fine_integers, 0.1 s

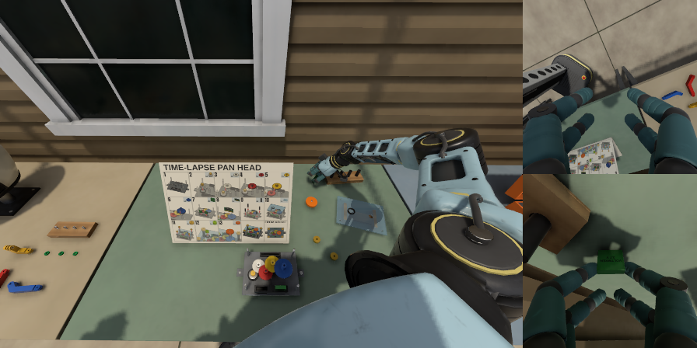R 494 -530 40, 46 19 -87, -37 93 0, 27, tips 18 -20 130, 19 23 131, -19 13 128, -19 -13 128. L 236 471 372, 0 0 -100, 82 57 0, 40, tips 19 28 131, 19 -28 131, -19 -28 131, -19 27 131. Base. Head -30 48. Camera 120 -40 675, 58 -33 -74, -50 -87 0
49421,-53032,4033,-4935,25773,1337,2693,1840,-2040,13039,1857,2273,13060,-1857,1271,12788,-1857,-1262,12779,23641,47115,37168,14504,27832,22,4002,1857,2809,13115,1857,-2813,13125,-1857,-2813,13125,-1857,2749,13120,0,0,0,-5237,8380

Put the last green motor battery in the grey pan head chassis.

49410,-53033,4041,-4936,25773,1336,1126,1840,-697,12614,1857,129,12289,-1857,101,12284,-1857,-91,12276,23644,47119,37164,14503,27830,5,4039,1857,2777,13119,1857,-2848,13131,-1857,-2848,13131,-1857,2857,13127,8,0,0,-5230,8381
